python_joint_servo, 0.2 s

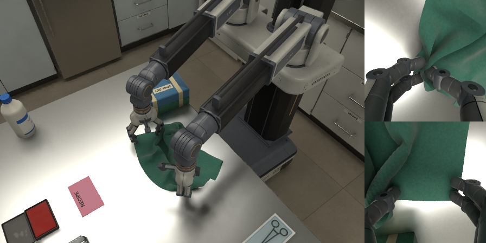R joints -22 88 264 0 -88 37, 686 88 897, 1 0 -100, 96 -26 1, 67, tips 0 -43 145, 12 41 146, -12 42 147. L joints 16 89 247 0 -89 28, 692 353 908, 0 0 -100, -72 -69 0, 0, tips 0 7 143, 12 -8 144, -12 -7 144. Torso joints 655. Camera 963 734 1810, -36 -53 -77, -82 57 0
right.servo_j([-0.387, 1.539, 0.264, -0.004, -1.531, 0.654])
right.gripper.move(0.067)
right.move_thumb(0.000, -0.043, 0.145)
right.move_index(0.012, 0.041, 0.146)
right.move_middle(-0.012, 0.042, 0.147)
left.servo_j([0.278, 1.554, 0.247, 0.000, -1.556, 0.488])
left.gripper.move(0.000)
left.move_thumb(0.000, 0.007, 0.143)
left.move_index(0.012, -0.008, 0.144)
left.move_middle(-0.012, -0.007, 0.144)
torso.move(0.655)

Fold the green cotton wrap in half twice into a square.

right.servo_j([-0.386, 1.534, 0.265, -0.003, -1.527, 0.652])
right.move_thumb(0.000, -0.043, 0.146)
right.move_index(0.012, 0.042, 0.146)
right.move_middle(-0.012, 0.041, 0.147)
left.move_thumb(0.000, 0.001, 0.140)
left.move_index(0.012, -0.002, 0.142)
left.move_middle(-0.012, -0.002, 0.142)
